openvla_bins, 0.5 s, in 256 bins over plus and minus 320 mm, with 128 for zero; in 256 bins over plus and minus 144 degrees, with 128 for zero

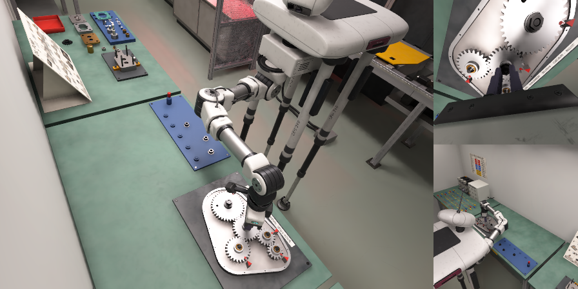R 98 242 851, -13 68 72, 19 -70 69, 16. Base. Camera 832, 13 -68 -72

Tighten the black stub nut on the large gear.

128 128 128 121 164 166 0 128 128 128
